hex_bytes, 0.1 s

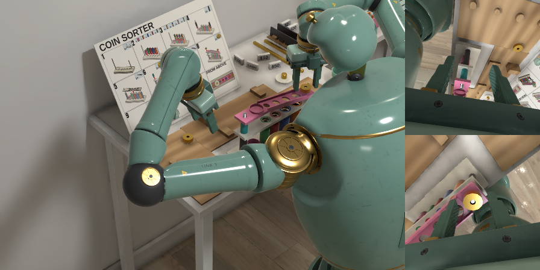R 278 1087 1506, 1 100 -2, 97 0 23, 46. L 0 1030 1275, 26 94 22, -65 0 76, 55. Base. Camera 1241, 0 64 76, 100 0 0

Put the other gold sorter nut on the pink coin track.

8008077C6800800800955800800800800800800803800800800
